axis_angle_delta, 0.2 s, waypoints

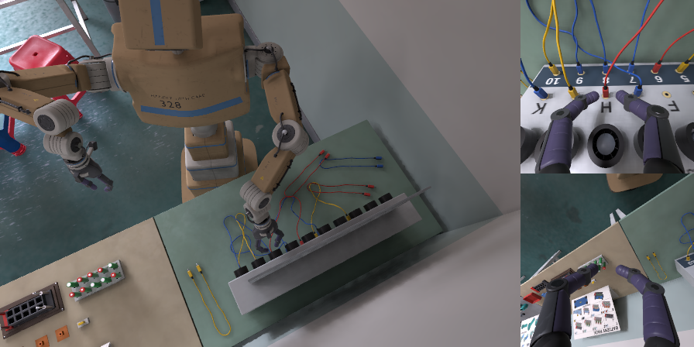R 370 -299 1175, 20 -5 -98, 26 97 0, 25, tips 0 -21 146, 0 21 146. L 586 234 952, 44 17 -88, -37 93 0, 24, tips 0 21 146, 0 -20 147. Base. Camera 730 169 2144, -34 4 -94, 11 99 1

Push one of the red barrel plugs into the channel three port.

right position: 0.0 0.0 0.0; rotation: -0.12 -0.81 0.57 0.7; gripper: 2.5; thumb: 0.0 -0.1 0.0
left position: -5.7 6.4 1.2; rotation: 0.05 0.04 1.00 8.1; gripper: 2.3; thumb: 0.0 0.0 0.0; index: 0.0 0.0 0.0
